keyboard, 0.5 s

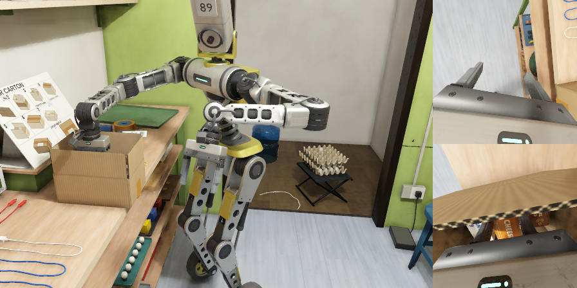R -415 564 1123, 0 100 0, -100 0 9, 50. L -44 495 898, -20 91 -37, -88 -1 47, 90. Base. Camera 675, 1 38 92, 100 -1 0

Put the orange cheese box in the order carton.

R> a1 f10 w1 x6
